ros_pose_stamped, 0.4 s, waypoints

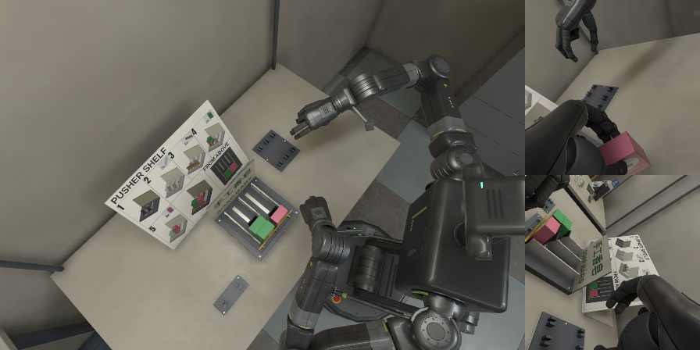R 495 -220 192, 42 5 -90, 54 79 29, 50, tips 15 14 124, 24 79 125, 6 79 125, -10 40 66, -21 39 60. L 365 12 137, -6 -13 -99, -53 84 -8, 24, tips 15 -26 124, 23 -65 125, 7 -65 125, -10 -43 56, -22 -42 51. Base. Camera 453 272 995, 13 -35 -93, -94 -35 0
right_pose: {position: {x: 0.4948, y: -0.2199, z: 0.1925}, orientation: {x: 0.309, y: 0.926, z: 0.092, w: 0.197}}
right_gripper: {position: 0.0497}
right_thumb: {thumb_x: 0.0154, thumb_y: 0.0143, thumb_z: 0.1245}
right_index: {index_x: 0.0240, index_y: 0.0788, index_z: 0.1253}
right_middle: {middle_x: 0.0060, middle_y: 0.0793, middle_z: 0.1255}
right_ring: {ring_x: -0.0096, ring_y: 0.0405, ring_z: 0.0657}
right_little: {little_x: -0.0214, little_y: 0.0389, little_z: 0.0598}
left_pose: {position: {x: 0.3647, y: 0.0118, z: 0.1374}, orientation: {x: 0.274, y: -0.959, z: 0.054, w: 0.045}}
left_gripper: {position: 0.0238}
left_thumb: {thumb_x: 0.0146, thumb_y: -0.0261, thumb_z: 0.1237}
left_index: {index_x: 0.0229, index_y: -0.0649, index_z: 0.1253}
left_middle: {middle_x: 0.0065, middle_y: -0.0649, middle_z: 0.1251}
left_ring: {ring_x: -0.0099, ring_y: -0.0427, ring_z: 0.0560}
left_little: {little_x: -0.0219, little_y: -0.0421, little_z: 0.0511}
base: {forward: 0.0000, left: 0.0000, turn_left: 0.000}

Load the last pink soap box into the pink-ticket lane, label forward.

right_pose: {position: {x: 0.4949, y: -0.2202, z: 0.1924}, orientation: {x: 0.309, y: 0.926, z: 0.092, w: 0.197}}
right_gripper: {position: 0.0506}
right_thumb: {thumb_x: 0.0154, thumb_y: 0.0137, thumb_z: 0.1245}
right_index: {index_x: 0.0239, index_y: 0.0789, index_z: 0.1253}
right_middle: {middle_x: 0.0069, middle_y: 0.0794, middle_z: 0.1254}
right_ring: {ring_x: -0.0097, ring_y: 0.0391, ring_z: 0.0645}
right_little: {little_x: -0.0209, little_y: 0.0386, little_z: 0.0593}
left_pose: {position: {x: 0.3898, y: 0.0401, z: 0.1498}, orientation: {x: 0.421, y: -0.904, z: 0.072, w: 0.036}}
left_gripper: {position: 0.0103}
left_thumb: {thumb_x: 0.0188, thumb_y: -0.0599, thumb_z: 0.1101}
left_index: {index_x: 0.0207, index_y: -0.0468, index_z: 0.1191}
left_middle: {middle_x: 0.0050, middle_y: -0.0488, middle_z: 0.1179}
left_ring: {ring_x: -0.0100, ring_y: -0.0430, ring_z: 0.0559}
left_little: {little_x: -0.0208, little_y: -0.0403, little_z: 0.0524}
base: {forward: 0.0002, left: 0.0000, turn_left: 0.000}
